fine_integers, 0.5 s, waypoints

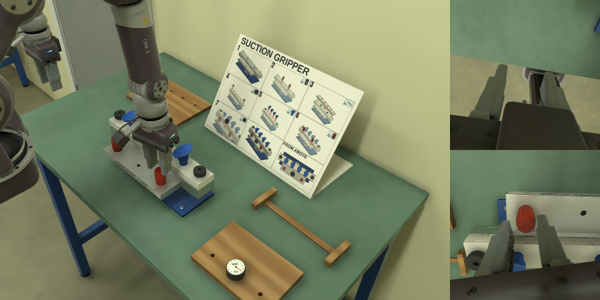R 386 -154 148, 0 0 -100, -22 97 0, 31. L 349 253 212, 0 0 -100, 0 -100 0, 44. Base. Camera -35 -786 838, 54 53 -65, 70 -71 0
38553,-15352,14843,-3516,31201,35,3075,34912,25308,21180,-31410,-71,-10,4441,0,0,0

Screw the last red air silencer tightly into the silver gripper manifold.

38515,-15199,14732,-18792,25119,-28,3075,34932,25302,21171,-31416,-72,-9,4441,-17,1,0
